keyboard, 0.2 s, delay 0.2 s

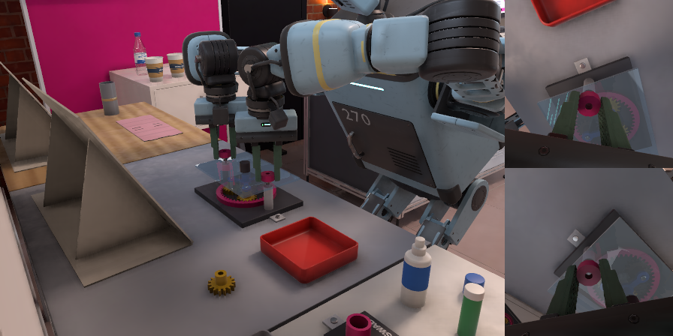R -75 330 894, 0 100 0, 100 0 -1, 27. L 16 327 759, 0 100 0, -100 0 0, 25. Base. Camera 413, -2 38 92, 100 4 0

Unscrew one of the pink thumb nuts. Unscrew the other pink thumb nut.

R> e3 z15 L> s1 e3 z15
